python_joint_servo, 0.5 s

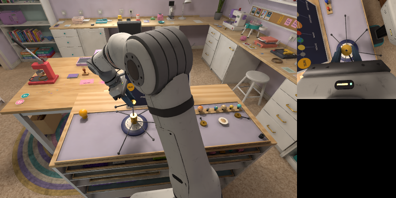R joints -31 24 96 -23 81 -42, 502 165 196, -8 -49 -87, -99 17 0, 33. Torso joints 520. Base. Camera 7 140 658, 73 -8 -67, -11 -99 0
arm.servo_j([-0.538, 0.417, 1.675, -0.396, 1.421, -0.729])
arm.gripper.move(0.033)
torso.move(0.520)
base.move(0.000, 0.000, 0.000)

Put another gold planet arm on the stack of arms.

arm.servo_j([-0.534, 0.431, 1.689, -0.402, 1.393, -0.720])
arm.gripper.move(0.001)
